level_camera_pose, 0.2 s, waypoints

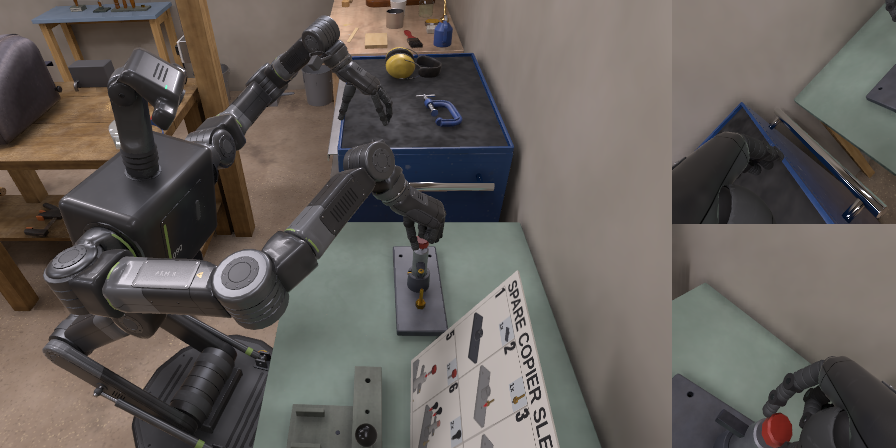R 140 645 717, 1 100 0, 100 -1 -7, 3, tips 0 33 124, 31 59 125, 6 45 69, -10 42 62, -21 41 55. L 39 558 1093, 0 100 0, -95 0 30, 96, tips 15 12 123, 21 -106 124, 4 -106 125, -13 -107 122, -28 -104 102. Base. Camera 1617, -4 64 77, 100 6 0
R535661429501600500600499493003t500500500i500500500m500500500r500500500l500500500 L510640523500600500405500530096t500500500i500500500m500500500r500500500l500500500 B500500500

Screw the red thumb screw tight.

R535661429500600501600500494000t513509499i494489496m500500499 B500499500
